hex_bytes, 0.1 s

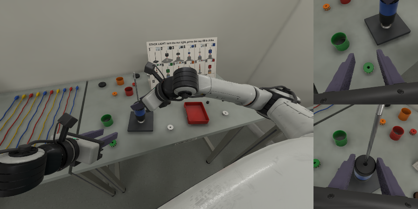R -78 363 361, -58 71 40, 57 0 82, 48. L -190 412 241, 18 71 68, 97 0 -25, 50. Base. Head -25 46. Camera 494, 0 72 70, 100 0 0

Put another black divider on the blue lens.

7F37FB807800800800A828008008008008008009C7800800800800800
